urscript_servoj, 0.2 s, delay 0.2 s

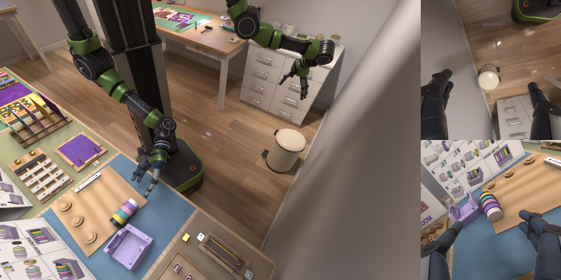R joints -26 -4 64 -96 -62 -110, 468 -266 93, 27 -80 -54, -92 -5 -39, 98, tips 0 -58 146, 12 56 147, -12 57 147. L joints 41 33 51 -27 -113 -45, 443 594 168, 0 0 -100, -100 0 0, 126, tips 0 75 145, 12 -74 147, -12 -74 147. Torso joints 843. Base. Camera 882 -278 761, -51 40 -76, 59 81 3
servoj([-0.4606, -0.0645, 1.1147, -1.6701, -1.0792, -1.9243]) # right
rq_move(57) # right
set_thumb([0.000, -0.058, 0.146]) # right
set_index([0.012, 0.056, 0.147]) # right
set_middle([-0.012, 0.057, 0.147]) # right
servoj([0.7118, 0.5693, 0.8884, -0.4745, -1.9797, -0.7855]) # left
rq_move(0) # left
set_thumb([0.000, 0.075, 0.145]) # left
set_index([0.012, -0.074, 0.147]) # left
set_middle([-0.012, -0.074, 0.147]) # left
set_torso([0.843])
set_base([0.000, 0.000, 0.0000])

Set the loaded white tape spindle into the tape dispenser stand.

servoj([-0.4187, -0.1008, 1.2500, -1.5572, -1.1093, -1.7815]) # right
rq_move(9) # right
set_thumb([0.000, -0.070, 0.145]) # right
set_index([0.012, 0.069, 0.146]) # right
set_middle([-0.012, 0.069, 0.147]) # right
